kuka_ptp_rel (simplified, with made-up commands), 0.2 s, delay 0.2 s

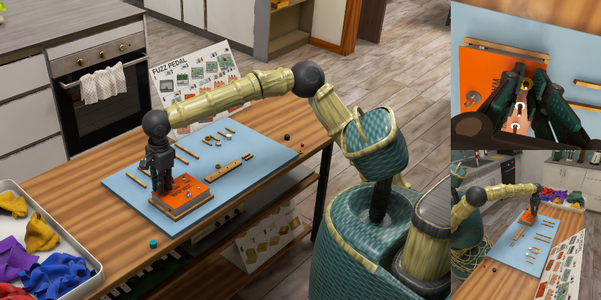R joints 136 -5 66 79 -38 -78 -19, 636 295 83, 0 1 -100, 100 -5 0, 15. Torso joints 280. Base. Camera -418 999 1080, 60 -56 -57, -68 -73 0

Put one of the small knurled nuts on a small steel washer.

PTP_REL {A1 3.75, A2 -2.54, A3 -5.29, A4 -0.23, A5 7.17, A6 1.97, A7 20.90}
GRIP(0.0)
